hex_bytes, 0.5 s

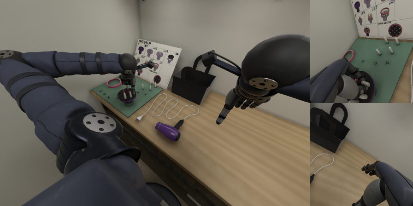R 241 260 227, 0 100 0, 76 0 65, 96, tips 15 -12 123, 21 106 124, 4 106 125, -13 107 122, -28 104 102. L -129 364 490, -1 100 0, 36 0 -93, 0, tips 15 -35 124, 16 -55 126, 7 -45 63, -10 -43 56, -22 -42 51. Base. Head 49 44. Camera 495, 0 70 71, 100 0 0

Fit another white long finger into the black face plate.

8008008008008008000008008008008008008008008008008008008008008008007FE8066E5800800800EAA8038298037F379E80280180685380282583E80781C843800800800800800
